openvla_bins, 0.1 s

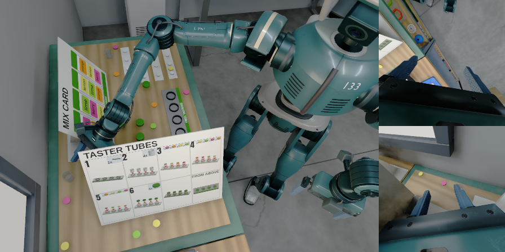R -337 123 816, -59 79 20, -73 -62 28, 56. L 340 207 703, -9 50 86, 86 48 -19, 110. Base. Camera 945, 9 -50 -86

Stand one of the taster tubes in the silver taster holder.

122 135 130 124 129 135 129 128 128 128 128 128 128 255 128 128 128
